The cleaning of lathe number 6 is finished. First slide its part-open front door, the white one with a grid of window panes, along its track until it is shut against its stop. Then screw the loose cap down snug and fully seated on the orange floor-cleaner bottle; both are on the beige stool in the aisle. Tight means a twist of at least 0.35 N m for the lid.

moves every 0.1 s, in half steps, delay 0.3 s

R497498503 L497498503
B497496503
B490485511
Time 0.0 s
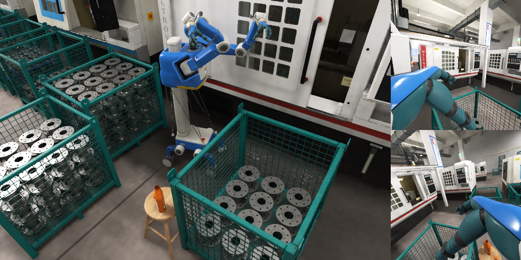C540 R500663650566558452446492416096t515488623i521606624m504606625e535693719 L602686717459561432437535570096t515512623i521394624m504394625e580740794

B482471520
B475460528
R476502478 B471455532
B471454533
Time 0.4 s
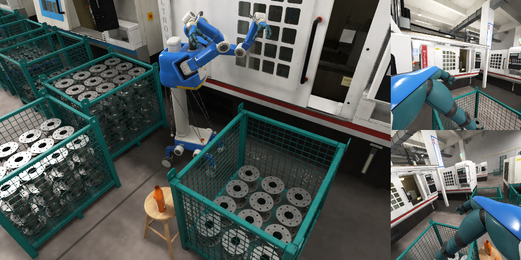C540 R501662650566558453448491415096t515488623i521606624m504606625e533693718 L601687720460560431436535568096t515512623i521394624m504394625e578740793

L495496491 B475460529
R508498504 B482472521
B491488510
hold
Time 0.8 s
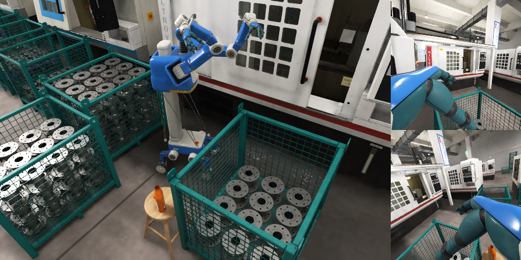C540 R492663637571557459455492411096t515488623i521606624m504606625e522693710 L586685715466561428430535563096t515512623i521394624m504394625e561740790

hold
hold
hold
hold
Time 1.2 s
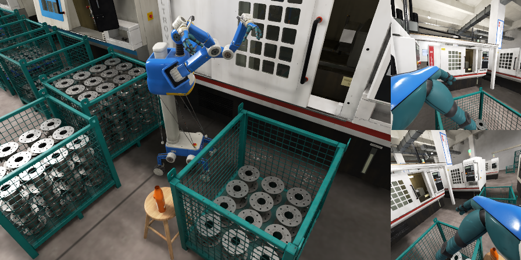C540 R493663634572558461458492410096t515488623i521606624m504606625e518694709 L585686715468561428428535561096t515512623i521394624m504394625e554740789

hold
hold
hold
hold
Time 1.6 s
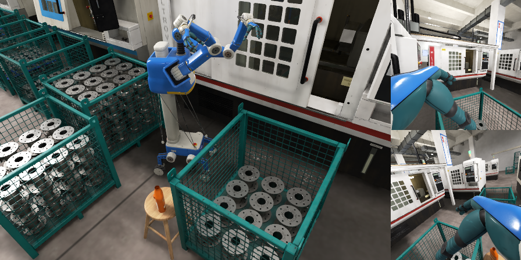C540 R493663636572558461458492410096t515488623i521606624m504606625e518693708 L585686717468561427429535561096t515512623i521394624m504394625e554739789

hold
R499500503497506497500t500504501i500496501m500495500 L487514511503498497500
R499506496492512494500t500511501i500488501m500488500 L475536513507498496500
R503514491487522492500i500486501m500488500 L462566519511496494500
